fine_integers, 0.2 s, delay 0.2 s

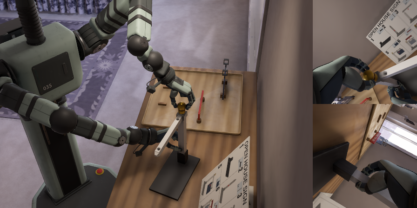R 502 278 835, 84 34 -42, -37 93 0, 19, tips 13 23 104, 20 55 106, 5 55 106, -9 36 47. L 509 276 1048, -1 -1 -100, -75 -66 1, 28, tips 13 -18 105, 20 -59 105, 5 -59 106, -8 -34 55. Base. Camera 1237 -424 1918, -59 48 -65, 66 75 -5
50226,27787,83476,-3787,19770,2457,1890,1272,2328,10432,1969,5479,10568,508,5478,10563,-860,3634,4710,50853,27649,104797,28560,-12841,-109,2793,1272,-1804,10454,2013,-5864,10497,538,-5851,10575,-843,-3388,5525,0,0,0

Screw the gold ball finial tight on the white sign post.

50247,27728,83479,-3777,19776,2455,389,1426,3932,9932,1905,4513,10270,437,4545,10225,-859,3643,4713,50854,27696,104801,28487,-12988,-128,1174,1320,-2819,10253,1929,-5560,10420,538,-5281,10391,-843,-3388,5325,-3,-10,0
